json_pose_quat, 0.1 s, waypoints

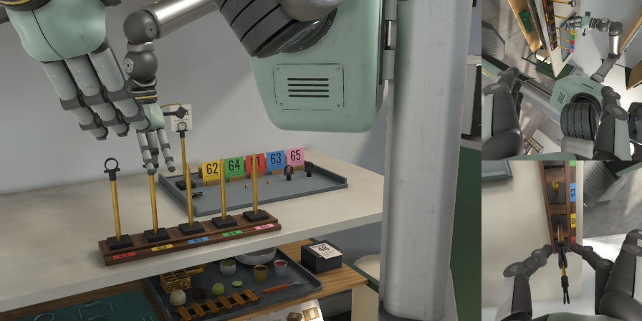R 485 -180 208, -4 3 -100, -67 74 5, 28, tips 0 -24 145, 23 99 132, 0 22 147, -23 102 130. L 206 367 495, 11 -88 -47, 24 -44 87, 126, tips 0 76 145, 23 -74 147, 0 -74 147, -23 -74 147. Base. Camera -89 827 527, 32 -91 -27, -95 -32 -3
{"right": {"position": [0.485, -0.180, 0.208], "rotation": [0.013, 0.359, -0.933, -0.022], "gripper": 0.028, "thumb": [0.000, -0.024, 0.145], "index": [0.023, 0.099, 0.132], "middle": [0.000, 0.022, 0.147], "ring": [-0.023, 0.102, 0.130]}, "left": {"position": [0.206, 0.367, 0.495], "rotation": [0.514, 0.848, 0.131, -0.016], "gripper": 0.126, "thumb": [0.000, 0.076, 0.145], "index": [0.023, -0.074, 0.147], "middle": [0.000, -0.074, 0.147], "ring": [-0.023, -0.074, 0.147]}, "base": [0.000, 0.000, 0.000]}

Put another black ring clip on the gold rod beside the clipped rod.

{"right": {"position": [0.486, -0.181, 0.209], "index": [0.023, 0.103, 0.129], "ring": [-0.023, 0.103, 0.129]}, "left": {"rotation": [0.508, 0.851, 0.133, -0.014]}, "base": [0.000, 0.001, 0.000]}
